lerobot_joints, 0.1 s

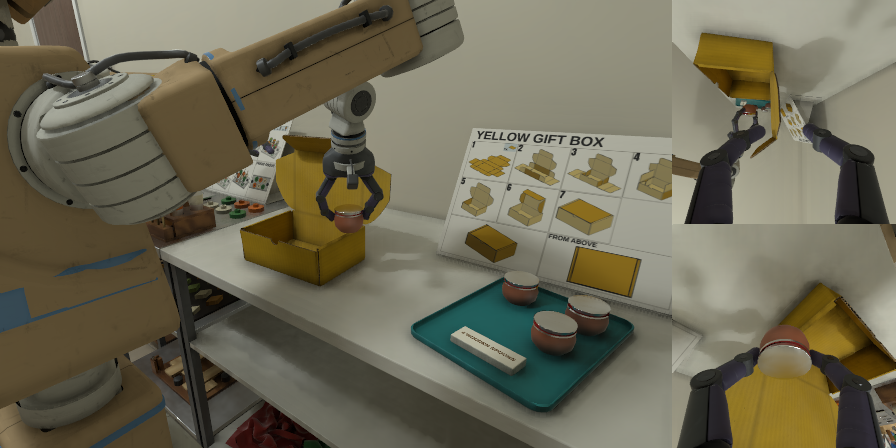R joints 116 23 -106 95 -64 10 34, 484 -132 931, 25 22 -94, -66 75 0, 48, tips 0 -32 145, 0 32 146. L joints 107 39 -112 57 -32 62 -21, 564 216 1014, 15 -85 -51, 98 21 -6, 43, tips 0 30 146, 0 -30 147. Torso joints 420. Base. Camera -102 -608 1178, 71 62 -33, 65 -76 -3
{"right_j1.pos": 115.8, "right_j2.pos": 23.2, "right_j3.pos": -105.9, "right_j4.pos": 95.0, "right_j5.pos": -64.1, "right_j6.pos": 9.9, "right_j7.pos": 34.0, "right_grip.pos": 38, "right_thumb_x.pos": 0.0, "right_thumb_y.pos": -32.2, "right_thumb_z.pos": 145.4, "right_index_x.pos": 0.0, "right_index_y.pos": 32.5, "right_index_z.pos": 145.9, "left_j1.pos": 107.3, "left_j2.pos": 39.3, "left_j3.pos": -111.8, "left_j4.pos": 57.2, "left_j5.pos": -31.5, "left_j6.pos": 61.8, "left_j7.pos": -21.2, "left_grip.pos": 34, "left_thumb_x.pos": 0.0, "left_thumb_y.pos": 30.1, "left_thumb_z.pos": 146.1, "left_index_x.pos": 0.0, "left_index_y.pos": -29.5, "left_index_z.pos": 146.9, "t1.pos": 419.7, "forward.pos": 0.0, "left.pos": 0.0, "turn_left.pos": 0.0}

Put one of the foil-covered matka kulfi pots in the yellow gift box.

{"right_j1.pos": 114.6, "right_j2.pos": 13.2, "right_j3.pos": -104.1, "right_j4.pos": 87.8, "right_j5.pos": -64.6, "right_j6.pos": 9.9, "right_j7.pos": 37.5, "right_grip.pos": 27, "right_thumb_x.pos": 0.0, "right_thumb_y.pos": -3.2, "right_thumb_z.pos": 136.2, "right_index_x.pos": 0.0, "right_index_y.pos": -9.5, "right_index_z.pos": 128.9, "left_j1.pos": 107.3, "left_j2.pos": 39.4, "left_j3.pos": -111.7, "left_j4.pos": 57.3, "left_j5.pos": -31.5, "left_j6.pos": 61.8, "left_j7.pos": -21.2, "left_grip.pos": 34, "left_thumb_x.pos": 0.0, "left_thumb_y.pos": 30.3, "left_thumb_z.pos": 146.1, "left_index_x.pos": 0.0, "left_index_y.pos": -29.8, "left_index_z.pos": 146.9, "t1.pos": 419.8, "forward.pos": 0.0, "left.pos": 0.0, "turn_left.pos": 0.0}
